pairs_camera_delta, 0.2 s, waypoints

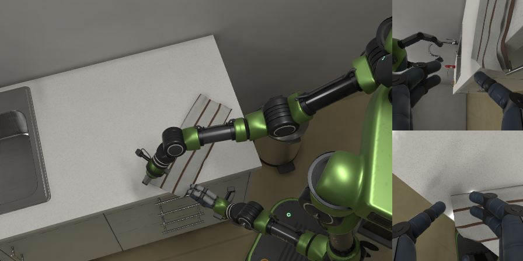R -157 140 1963, -24 20 95, 47 -83 29, 34, tips 0 -26 145, 12 25 147, -12 25 147. L -10 223 1984, -88 -41 24, 4 44 90, 47, tips 0 33 145, 12 -32 147, -12 -32 147. Camera 1951, -1 -43 -90

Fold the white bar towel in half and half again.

R: position x=+1 y=+8 z=+15 grip=+1 thumb thumb_x=+0 thumb_y=+0 thumb_z=+0 index index_x=+0 index_y=+1 index_z=+0 middle middle_x=+0 middle_y=+1 middle_z=+0 | L: position x=+0 y=+7 z=+15 thumb thumb_x=+0 thumb_y=+0 thumb_z=+0 index index_x=+0 index_y=+0 index_z=+0 middle middle_x=+0 middle_y=+0 middle_z=+0
